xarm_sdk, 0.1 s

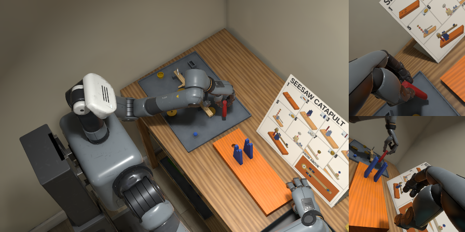R 520 -390 152, 21 45 -87, 37 79 50, 49, tips 17 14 124, 27 80 125, 6 80 124, -16 81 121. L 550 59 154, 0 0 -100, -98 17 0, 9, tips 17 -35 123, 25 -60 125, 6 -60 125, -13 -42 57. Camera -1 -751 1562, 21 52 -83, 85 -52 -11
right.set_servo_cartesian([520.5, -390.3, 152.1, 150.1, -0.3, 155.1])
right.set_gripper_position(437)
right.move_thumb(16.9, 13.8, 123.8)
right.move_index(26.5, 79.7, 124.9)
right.move_middle(5.6, 79.7, 124.5)
right.move_ring(-15.6, 80.7, 121.2)
left.set_servo_cartesian([550.4, 59.1, 153.7, -179.9, 0.2, -100.0])
left.set_gripper_position(76)
left.move_thumb(16.5, -35.0, 123.4)
left.move_index(24.7, -59.9, 124.7)
left.move_middle(5.6, -60.2, 124.5)
left.move_ring(-13.5, -41.9, 56.9)

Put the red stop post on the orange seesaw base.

right.set_servo_cartesian([520.6, -390.0, 152.2, 150.1, -0.3, 155.2])
right.set_gripper_position(441)
right.move_thumb(17.0, 13.5, 123.8)
right.move_index(26.6, 79.4, 124.9)
right.move_middle(5.6, 79.6, 124.7)
right.move_ring(-16.0, 80.7, 121.2)
left.set_servo_cartesian([535.6, 16.9, 153.5, -180.0, -0.1, -100.0])
left.set_gripper_position(0)
left.move_thumb(18.7, -54.0, 116.9)
left.move_index(23.7, -50.3, 121.6)
left.move_middle(5.6, -51.4, 120.9)
left.move_ring(-13.2, -41.1, 57.3)
